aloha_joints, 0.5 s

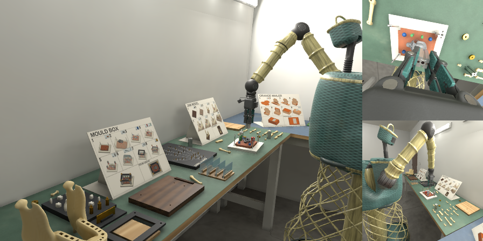R joints 144 5 34 119 -39 -39 55, 589 11 1039, 0 -1 -100, 6 -100 1, 24. Torso joints 683. Base. Camera -273 1917 1487, 58 -78 -22, -79 -61 4
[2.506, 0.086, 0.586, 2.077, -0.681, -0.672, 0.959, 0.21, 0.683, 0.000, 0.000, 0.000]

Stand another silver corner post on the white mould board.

[2.428, 0.002, 0.682, 1.933, -0.663, -0.737, 0.909, 0.00, 0.683, 0.000, 0.000, 0.001]
